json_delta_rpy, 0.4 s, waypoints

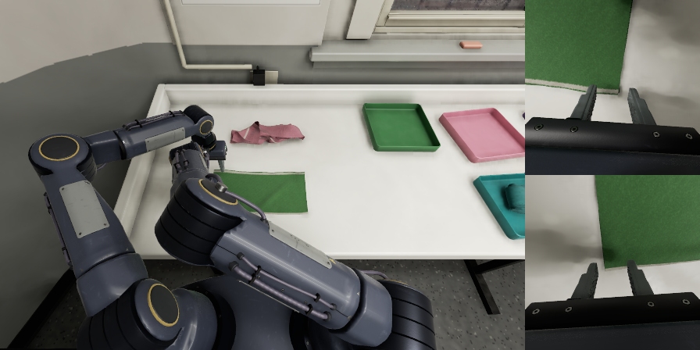R 416 176 43, 0 -5 -100, -4 -100 5, 42. L 547 170 41, -1 -5 -100, 4 100 -5, 45. Base. Head 0 56. Camera 45 3 749, 56 0 -83, 0 -100 0

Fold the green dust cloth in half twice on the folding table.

{"right": {"position": {"x": -0.4, "y": -0.3, "z": 0.1}, "rotation": {"roll": 0.1, "pitch": 0.0, "yaw": 0.2}}, "left": {"position": {"x": -0.1, "y": -0.6, "z": 0.2}, "rotation": {"roll": -0.1, "pitch": -0.3, "yaw": -0.1}, "grip": 0.37}, "head": {"pan": -0.1, "tilt": 0.0}}
